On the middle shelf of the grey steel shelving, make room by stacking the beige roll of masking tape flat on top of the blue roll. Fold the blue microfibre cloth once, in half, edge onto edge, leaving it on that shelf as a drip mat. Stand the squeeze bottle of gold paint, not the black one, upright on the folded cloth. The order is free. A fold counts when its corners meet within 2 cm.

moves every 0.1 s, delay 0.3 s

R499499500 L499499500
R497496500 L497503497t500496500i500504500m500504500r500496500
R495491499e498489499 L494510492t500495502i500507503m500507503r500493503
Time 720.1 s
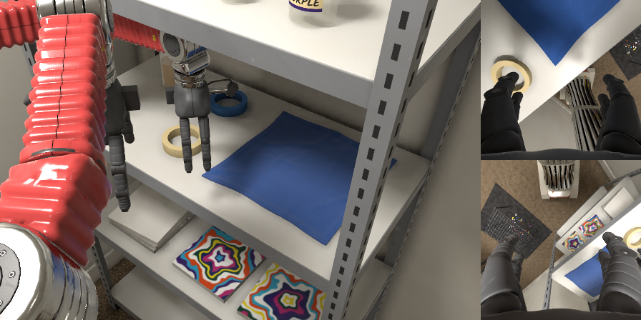C541 R453615377500600500487500599126t518426647i518574647m482574647r482426647e456578298 L476652438500600500514500401126t518574647i518426647m482426647r482574647e410603486

R492486499e497481497 L498512483496497497500t500481505i500528506m500528506r500472506
R489481498e495474497 L506509473490493494500t500499499i500501499m500501499r500499499
R488478498e494472497 L515505466486491491500t500494501i500511502m500511502r500489502
R488479498e492471497 L520503464484489490500t500481501i500529500m500529500r500471500
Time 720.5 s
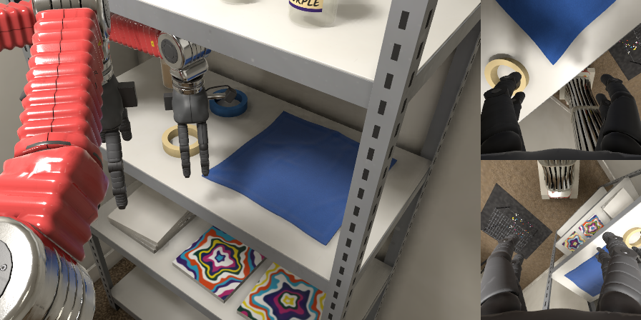C541 R452614377500600500487500599126t518426647i518574647m482574647r482426647e456576298 L475654436500600500514500401125t518571647i518429647m482429647r482571647e410604486

R489478498e491471497 L523500463482488489500t500501499i500498499m500498499r500502499
R488478499e492477498 L523500463481488488500t500512496i500482495m500482495r500518495
R488477498e494484500 L523500461481487488500
R488478498e495487501 L522500462482488488500t500507498
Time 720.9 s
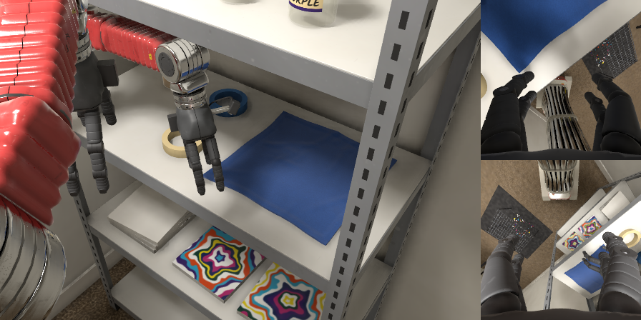C541 R447604376500600500487500599126t518426647i518574647m482574647r482426647e453563296 L483658420515597479527476407080t518552651i518456652m482456652r482544652e411609484

R488478498 L523499461482488488500
R488478499e493484500 L523500462481488488500t500501500
R490481499e491482499 L520500466483489490500
R492485499e491483498 L515499474487491492500
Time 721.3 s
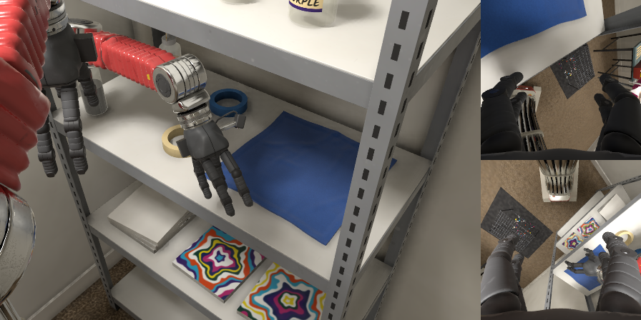C541 R442595375500600500487500599126t518426647i518574647m482574647r482426647e450555296 L494658402536584459536447424121t518569646i518432647m482432647r482568647e411617481

R494491499e495490498 L509499485493495495500t500499500
Re498496499 L503499493497498497500
hold
hold
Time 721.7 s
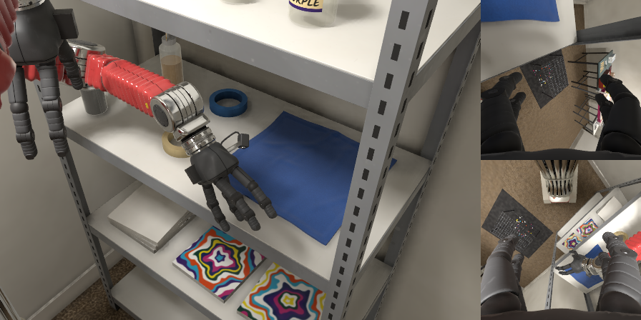C541 R438588375500600500487500599126t518426647i518574647m482574647r482426647e447548296 L502658389553568449538427443123t518570646i518431646m482431646r482569646e411627475

hold
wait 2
R499498500 L499498500
hold
R498498499
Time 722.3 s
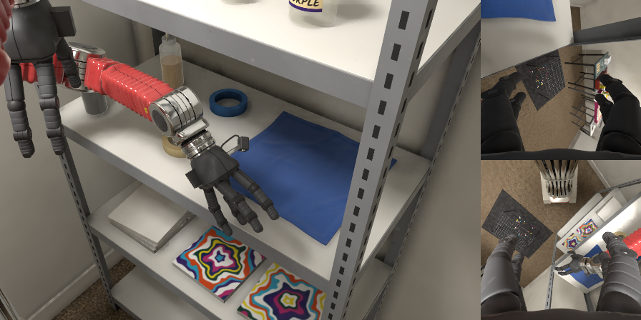C541 R438588375500600500487500599126t518426647i518574647m482574647r482426647e446547295 L503658388554566448537426445122t518569646i518431646m482431646r482569646e411628474

L499498500
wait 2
L498498499499500501500
L497498495495499502500
L496497491490497503500e497504500
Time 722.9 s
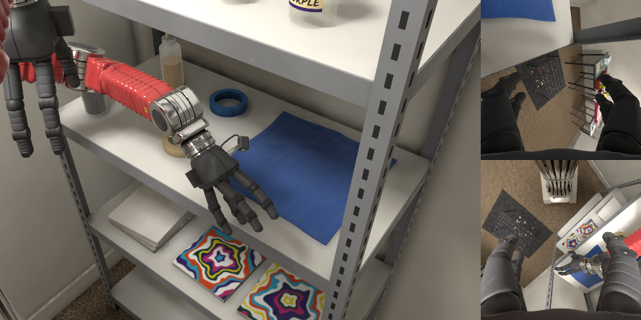C541 R438587375500600500487500599126t518426647i518574647m482574647r482426647e446547295 L503658388554566448537426445122t518569646i518431646m482431646r482569646e411628474

L494496487485495505500e496504501
L492494484480494508500e495505501
L491492482476492511500e494508501
L492489481472491513500e493509501
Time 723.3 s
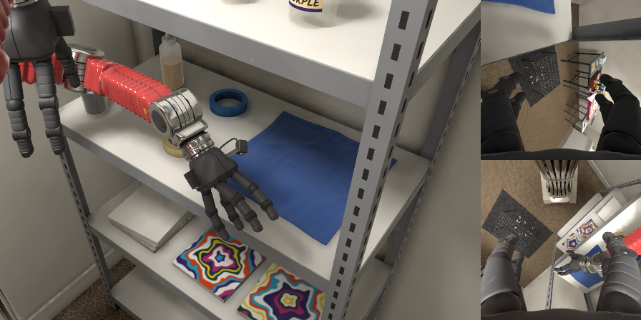C541 R438587375500600500487500599126t518426647i518574647m482574647r482426647e446547295 L502657385554562443542422454122t518569646i518431646m482431646r482569646e410629474

L492486482468490515500e491510501
L493483484464488518500e489511501
L494481488461488520500e489512501
R499499500 L497479493458487522500e488513501
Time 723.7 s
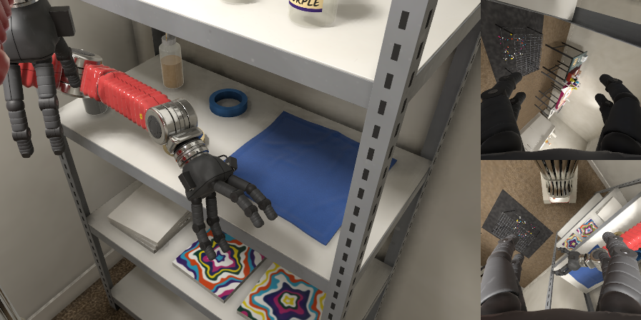C541 R438587375500600500487500599126t518426647i518574647m482574647r482426647e446547295 L498653377552547428560420492122t518569646i518431646m482431646r482569646e408632475

L500479500457486524500e487513501
L502480507456487525500e487513500
L504483514455487525500e486513500
L507487521455486526500e486512500
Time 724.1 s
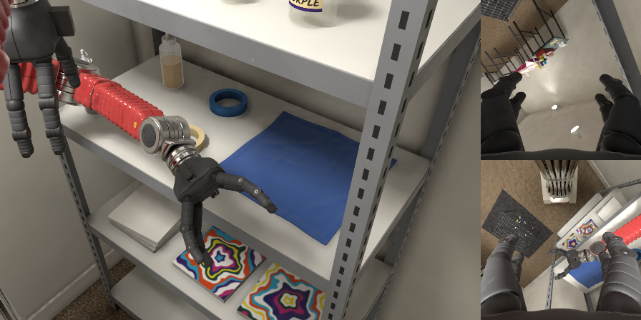C541 R438587375500600500487500599126t518426647i518574647m482574647r482426647e446547295 L497644373557517420577456546122t518569646i518431646m482431646r482569646e403637475

L508492526456486526500e485513499
L508496532453485525500e484514499
L508504537455485523500e485513499
L507509537458486520500e486511499
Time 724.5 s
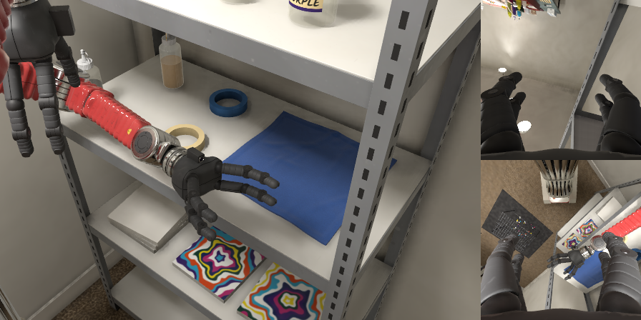C541 R438587375500600500487500599126t518426647i518574647m482574647r482426647e446547295 L500638380571491431569525568122t518569646i518431646m482431646r482569646e398641476

L505513537462486518500e487509499
L502517536466486516500e488508499
L500519533470487514500e490508499
L498519529473488511500e491506499
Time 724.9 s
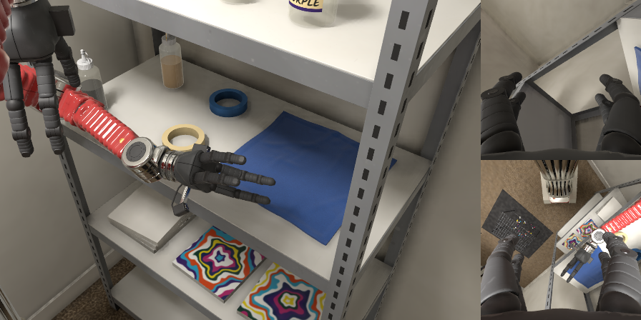C541 R438587375500600500487500599126t518426647i518574647m482574647r482426647e446547295 L505640397589481459536584541122t518569646i518431646m482431646r482569646e391646476

L497517525478489509500e493505499
L497515520483491507500e494504499
L497511515487493505500e496503499
L497507509492496503500e497502500
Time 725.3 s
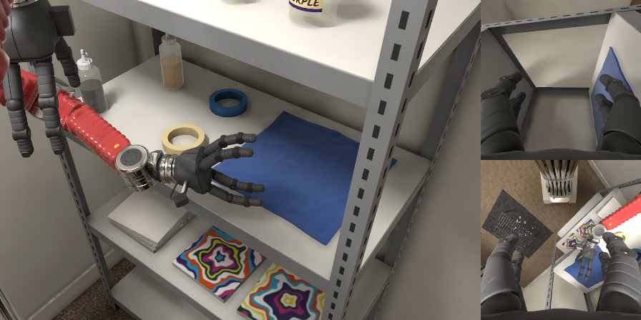C541 R438587375500600500487500599126t518426647i518574647m482574647r482426647e446547295 L505648411598487482514599507122t518569646i518431646m482431646r482569646e386649476

L498503504496498502500
hold
hold
hold
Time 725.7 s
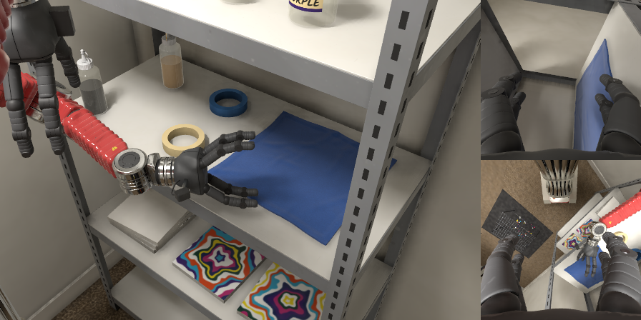C541 R438587375500600500487500599126t518426647i518574647m482574647r482426647e446547295 L504654418600493494506599487122t518569646i518431646m482431646r482569646e384651476

hold
L496499503497496501500
L493498507493492502500
L489498512488488503500
L486498515484484503500
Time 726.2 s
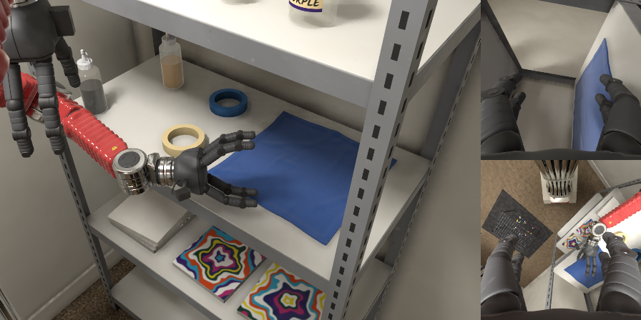C541 R438587375500600500487500599126t518426647i518574647m482574647r482426647e446547295 L504655419600494495506599486122t518569646i518431646m482431646r482569646e384651476

L485498516483482504500
L486498517484482505500e498511486
L486498517484482504500e500510486
L486498517483482504500
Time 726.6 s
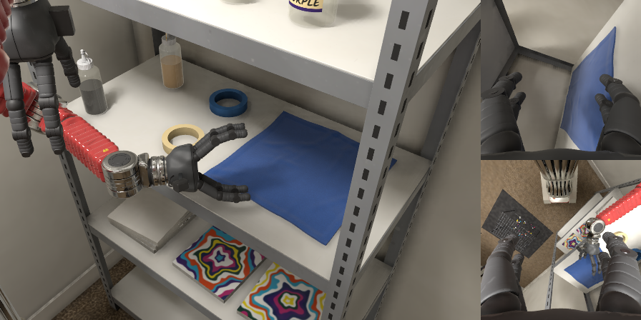C541 R438587375500600500487500599126t518426647i518574647m482574647r482426647e446547295 L499655425599500517506594467122t518569646i518431646m482431646r482569646e381655472

L486499517483483505500
L486498518483483505500
L485499519482483505500
L485500519482484505500
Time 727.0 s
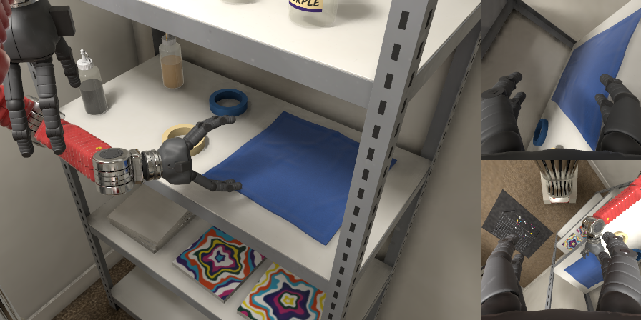C541 R438587375500600500487500599126t518426647i518574647m482574647r482426647e446547295 L493655433591514540510584447122t518569646i518431646m482431646r482569646e381660466

L485500520482485505500e503504489
L485500521481485506500
L484501522481487506500
L483503523481488506500
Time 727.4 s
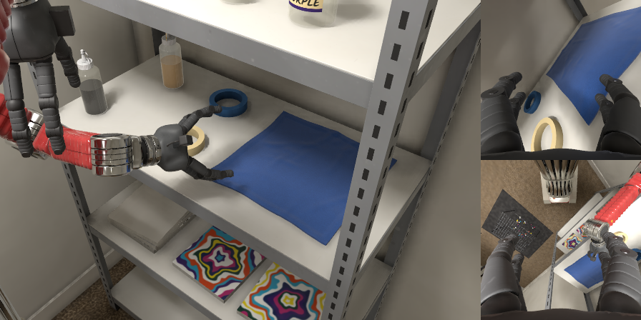C541 R438587375500600500487500599126t518426647i518574647m482574647r482426647e446547295 L486656442577534554519568429122t518569646i518431646m482431646r482569646e380664459

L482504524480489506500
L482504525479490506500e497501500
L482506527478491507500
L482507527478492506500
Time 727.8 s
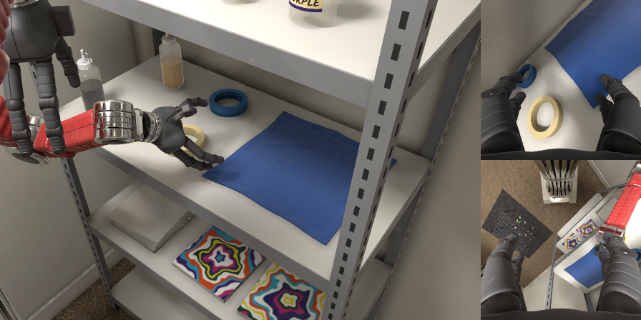C541 R438587375500600500487500599126t518426647i518574647m482574647r482426647e446547295 L480658451564554554528550418122t518569646i518431646m482431646r482569646e380665456

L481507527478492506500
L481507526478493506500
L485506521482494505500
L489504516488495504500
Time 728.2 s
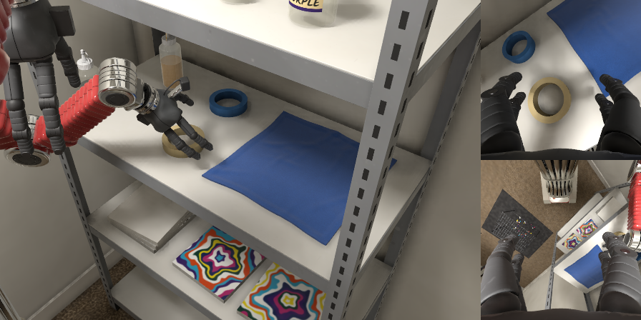C541 R438587375500600500487500599126t518426647i518574647m482574647r482426647e446547295 L470662464550578538537520409122t518569646i518431646m482431646r482569646e378666456

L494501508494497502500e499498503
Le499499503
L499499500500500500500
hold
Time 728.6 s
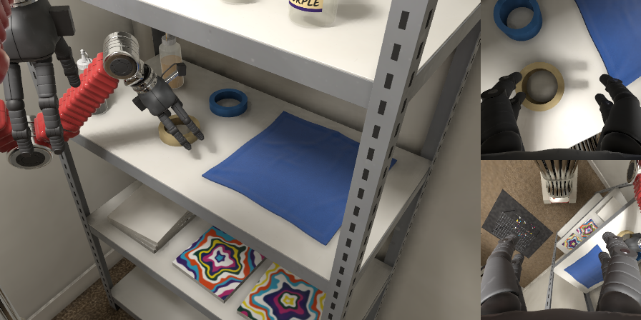C541 R438587375500600500487500599126t518426647i518574647m482574647r482426647e446547295 L464665472542588521544501410122t518569646i518431646m482431646r482569646e378667455

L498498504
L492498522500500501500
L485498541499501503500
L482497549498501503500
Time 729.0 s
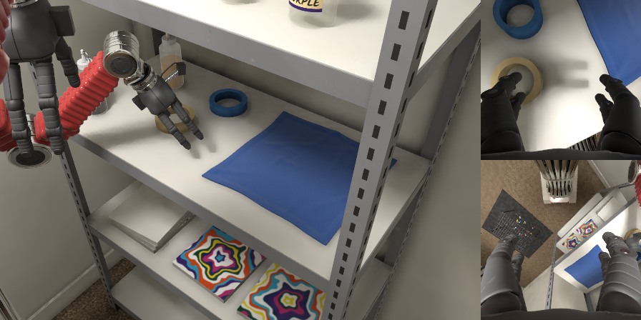C541 R438587375500600500487500599126t518426647i518574647m482574647r482426647e446547295 L464665472542588521544500410122t518569646i518431646m482431646r482569646e377666456

L483497547499501502500
L490497528
L496498509500500501500
hold
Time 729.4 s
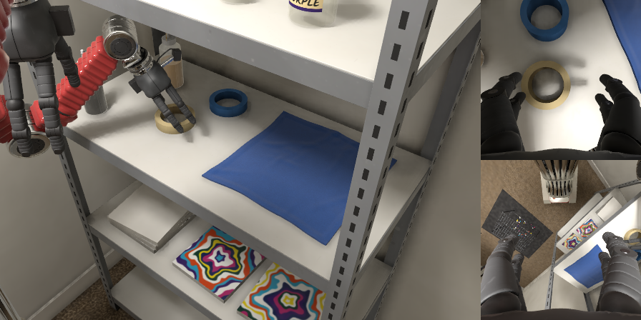C541 R438587375500600500487500599126t518426647i518574647m482574647r482426647e446547295 L458665489539590519543500410122t518569646i518431646m482431646r482569646e374664463

hold
L500510500e493502499
L500520500e488505496
L499523500
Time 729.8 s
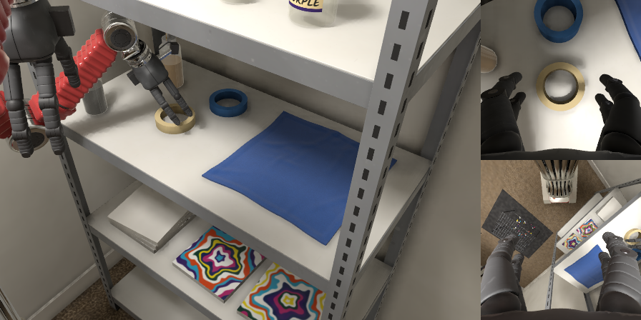C541 R438587375500600500487500599126t518426647i518574647m482574647r482426647e446547295 L456665494538591518543500410122t518569646i518431646m482431646r482569646e373663466

L500518499
L499511499
L499502500
hold
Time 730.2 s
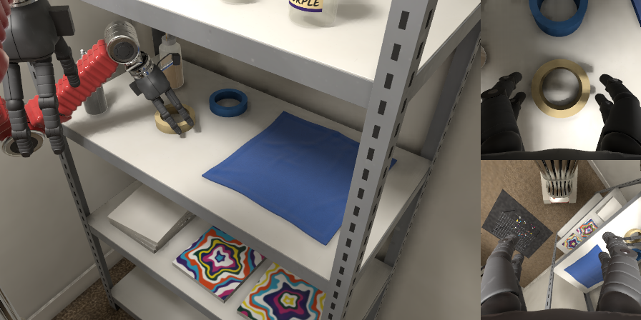C541 R438587375500600500487500599126t518426647i518574647m482574647r482426647e446546295 L456673494538591518543500410122t518569646i518431646m482431646r482569646e369664464

Lt500498500i500502500m500502500r500498500
Lt500495500i500506500m500506500r500494500
Lt500492500i500509500m500509500r500491500
Lt500490500i500510500m500510500r500490500
Lt500492500i500510500m500510500r500490500
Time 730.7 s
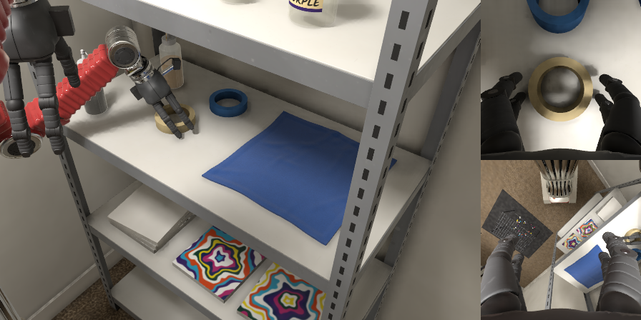C541 R438587375500600500487500599126t518426647i518574647m482574647r482426647e446547295 L457675494538591518543500410119t518567647i518432647m482432647r482568647e368665463

Lt500494500i500511500m500511500r500489500
Lt500495500i500505500m500505500r500495500
Lt500494500i500499500m500499500r500500501
Lt500502501i500507501m500507501r500492501
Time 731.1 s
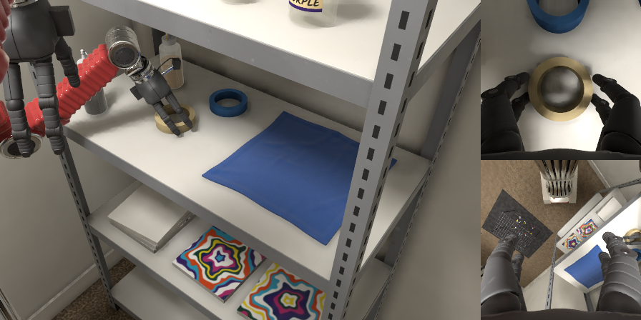C541 R438587375500600500487500599126t518426647i518574647m482574647r482426647e446546295 L457675494538591518543500410096t518556647i518444647m482444646r482556646e368665463

Lt500496501i500518500m500519500r500481500
Lt500488501i500528499m500529499r500472499
Lt500486501i500526499r500470499
hold
Lt500487500i500520499r500469498
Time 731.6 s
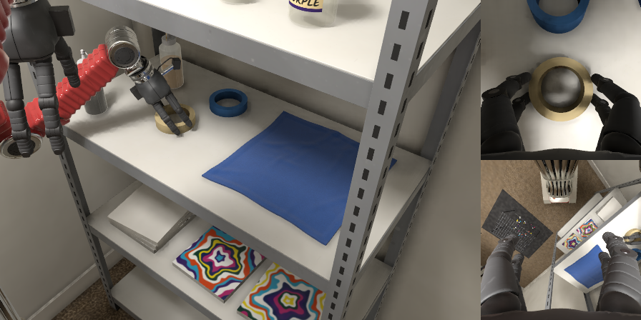C541 R438587375500600500487500599126t518426647i518574647m482574647r482426647e446546295 L457675494538591518543500410092t518555647i518447647m482446647r482556647e368665463

Li500516500m500528499r500470499
Lr500471499
Lm500528498
L499499500
L501487501498499501500
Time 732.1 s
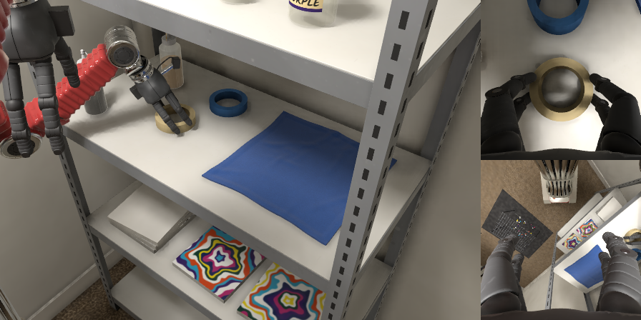C541 R438587375500600500487500599126t518426647i518574647m482574647r482426647e446546295 L457674494539590519543501410083t519552648i518454647m482447647r482555647e368665463

L504475503498497501500i500520498m500527498
L516475509499493501500i500519498
L529483516499489501500m500526499
L538492521500485501500
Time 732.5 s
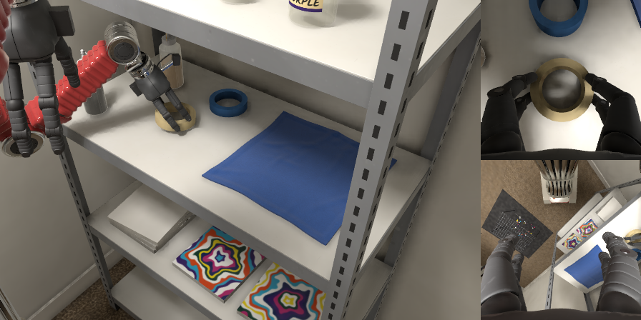C541 R438587375500600500487500599126t518426647i518574647m482574647r482426647e446547295 L457671494538591518544500410075t519546648i518455648m482448647r482556647e369665464

L539496521500485500500m500525499
L524497513500490499500t499496500i500517498m500524499r500471499
L507497504i500516498m500523499r500472499
Lt500497500i500515498m500522499r500473499
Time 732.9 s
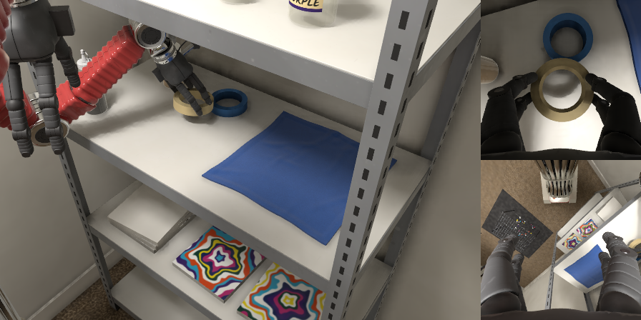C541 R438587375500600500487500599126t518426647i518574647m482574647r482426647e446546295 L471665502533591524560500420075t519546648i518456648m482448647r482557646e384658466

Li500514499m500521500r500474500
L502499501t500498500i500513499m500520500r500475500e499499503
L515500507501498500500i500512499m500519500e510492503
L529500514501495499500e523484501
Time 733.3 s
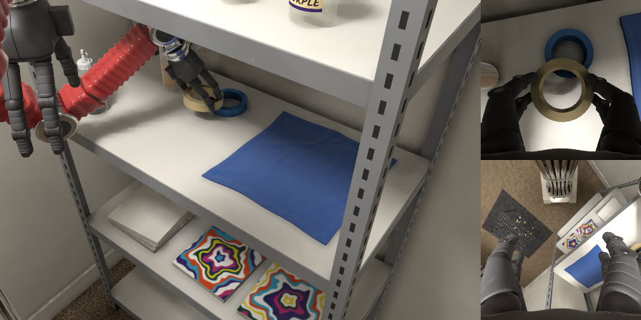C541 R437587375500600500487500599126t518426647i518574647m482574647r482426647e446546295 L474665504532591526564499423075t519546648i518456647m482448647r482557646e391655466

L534500516501494499500e527481500
L531501515501494499500
L520504510501496499500i500513499m500520500
L509506504t500499500i500510499m500515500r500481501
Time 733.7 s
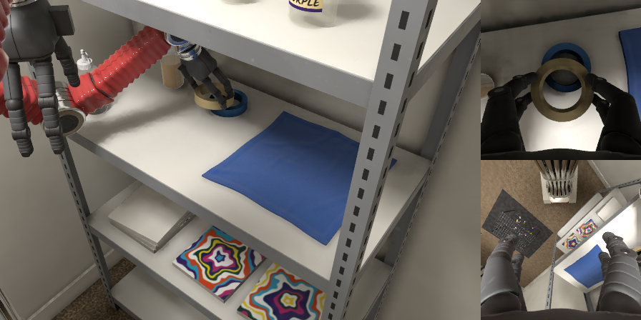C541 R438587375500600500487500599126t518426647i518574647m482574647r482426647e446546295 L483665508531591528568500426075t519546648i518456647m482448647r482557646e396651467

L501504500i500503500m500505500r500494501
L500502500500500500500t500501500i500499500m500499500r500501500
L500502500
Lt500502500i500498500m500499500
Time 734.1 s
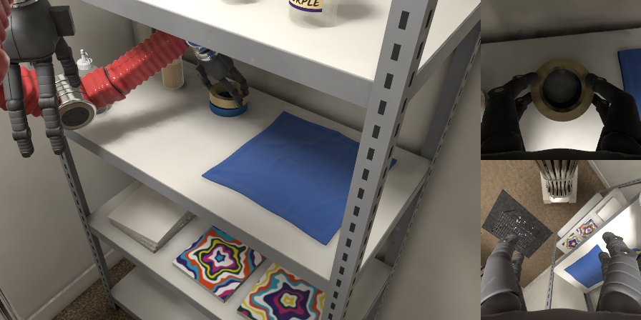C541 R438587375500600500487500599126t518426647i518574647m482574647r482426647e446547295 L491667512530590530571500430075t519546648i518456647m482448647r482557646e403646466

Lr500501500
Lt500505500i500496500m500497500r500503500
Lt500511500i500488500m500493500r500507500
Lt499516499i500479499m500490500r500509500
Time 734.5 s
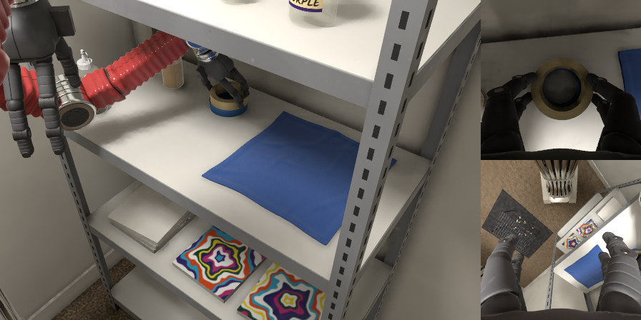C541 R438587375500600500487500599126t518426647i518574647m482574647r482426647e446547295 L491668512530590531571500430076t519547647i518455647m482446647r482559646e403646466

Lt499518498i500476498m500492500r500508500
Lt499508499i500488498m500496500r500503500
Lt500501500i500499500r500499500
Lt500497501
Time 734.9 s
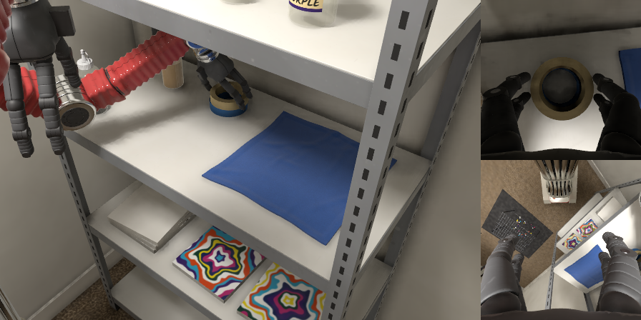C541 R438587375500600500487500599126t518426647i518574647m482574647r482426647e446547295 L491668512530590531571500430105t519561647i518440647m482438647r482568646e403646466

Lt500498500i500503501r500497500
Li500502500
Lr500497500
hold
L499497500
L499490500
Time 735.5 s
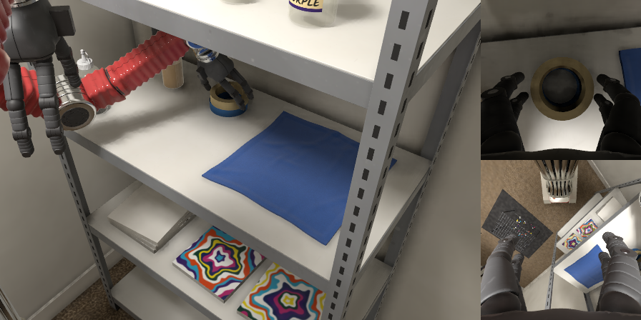C541 R438587375500600500487500599126t518426647i518574647m482574647r482426647e446547295 L491668512530590530571500430114t518564647i518435647m482436647r482567646e403646466

L499481499t500499500i500502500m500501500r500498500
L496474494t500496500i500505500m500505500r500495500
L495473487t500492500i500508500m500508500r500492500
L504483472500502499500t500490500i500510500m500510500r500490500
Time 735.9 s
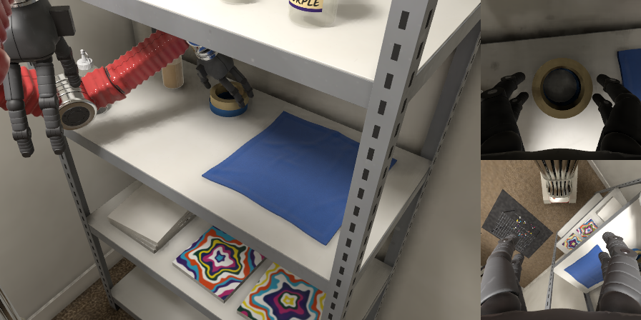C541 R438587375500600500487500599126t518426647i518574647m482574647r482426647e446547295 L491666512530590530571500430112t518564646i518436647m482436647r482564647e403646466

L515495459501504498500t500491500i500511500m500511500r500489500
L521501452502505498500t500494500i500512500m500511500r500489500e508507480
L521501452502505498500t500495500i500512500m500511500r500489500e509505480
L521501452501505498500t500495500i500512500m500511500r500489500e510504478
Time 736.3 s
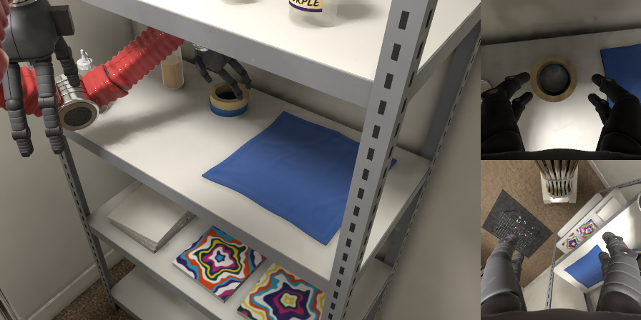C541 R438587375500600500487500599126t518426647i518574647m482574647r482426647e446547295 L492657503532590530570499428093t518554647i518446646m482445647r482555647e405645465

L522502451501505498500t500493500i500511500m500512500r500488500e510503477
L522502451501505497500t500492500i500511500m500512500r500488500
L522501453501505497500t500491500i500511500m500512500r500488500
L521501453502505498500t500491500i500510500m500511500r500489500
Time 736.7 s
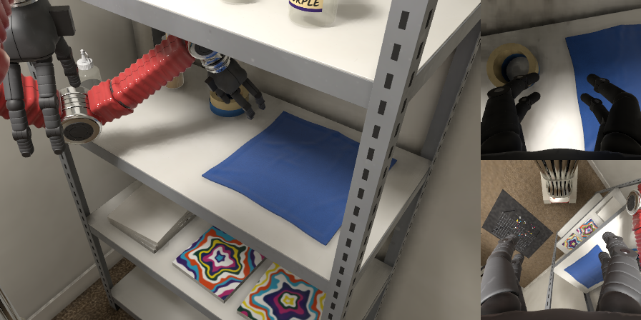C541 R438587375500600500487500599126t518426647i518574647m482574647r482426647e446547295 L502659482537588530564499423072t518547647i518460646m482459647r482541646e409647455

L521502453502506498500t500491500i500505500m500505500r500495500
L521502451501506497500t500490500i500504500m500504500r500496500
L521501452501505497500t500493500i500501500m500501500r500499500e510496478
L521501452501505497500t500497499i500508498m500509498r500492498e511494478
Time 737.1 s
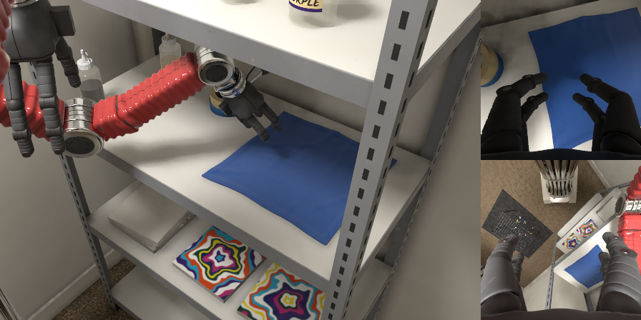C541 R438587375500600500487500599126t518426647i518574647m482574647r482426647e446547295 L512660461542586529558500418048t518536647i518472647m482472647r482527647e414648444

L521502452501505497500t500499500i500501500m500501500r500499500e511492476
L522501452502505497500t500497500e511490475
L522501451502505497500t500494499i500506499m500506499r500494499
L521501452501505497500t500499500i500499500m500498500r500502500
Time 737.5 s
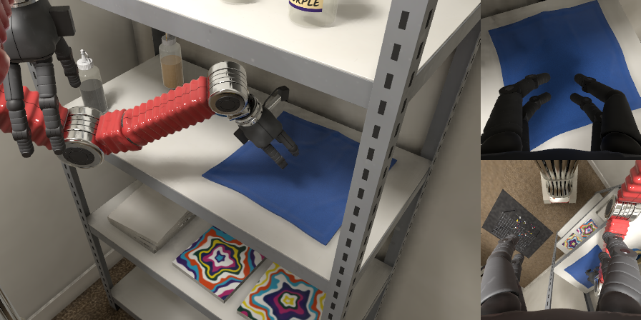C541 R438587375500600500487500599126t518426647i518574647m482574647r482426647e446547295 L522661439547584527551499414035t518528646i518477646m482478646r482523646e419646434

L521502453501506497500t500499500i500501500m500501500r500499500
L521501452501506497500t500501501i500496501m500496501r500504501
L520501454501505498500i500497501
L516501462501504498500
